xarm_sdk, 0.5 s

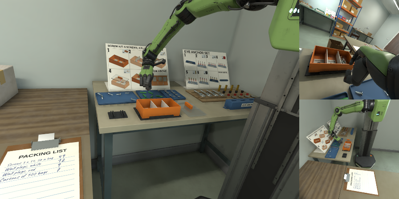R 206 -504 878, 5 28 -96, 66 71 25, 9, tips 18 30 106, 17 65 108, 6 43 73, -10 40 66. Base. Camera 624 180 1156, -49 -78 -37, -86 49 11
arm.set_servo_cartesian([205.8, -504.2, 878.4, 165.5, -8.7, 139.3])
arm.set_gripper_position(83)
arm.move_thumb(17.9, 29.7, 106.2)
arm.move_index(17.5, 64.8, 108.3)
arm.move_middle(6.0, 43.2, 73.3)
arm.move_ring(-9.8, 40.0, 65.9)
base.move(0.0, 0.0, 0.0)

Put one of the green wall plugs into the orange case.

arm.set_servo_cartesian([143.4, -607.5, 859.2, 175.2, -5.9, 117.2])
arm.move_thumb(17.4, 29.1, 106.3)
arm.move_index(17.5, 64.5, 108.2)
arm.move_middle(5.9, 43.4, 73.6)
arm.move_ring(-9.5, 40.2, 65.3)
